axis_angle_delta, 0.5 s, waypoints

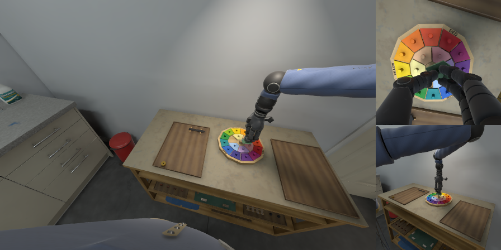R 730 -147 114, -1 0 -100, -96 -27 1, 0, tips 0 -11 176, 15 10 178, -15 10 178. Base. Camera 134 23 711, 66 25 -70, 35 -94 0

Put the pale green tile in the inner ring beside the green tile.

position: 2.9 7.5 -2.8; rotation: 0.04 0.00 1.00 7.4; thumb: 0.0 0.3 -0.1; index: 0.0 -0.2 -0.2; middle: 0.0 -0.2 0.0
base: 0.0 0.0 0.0
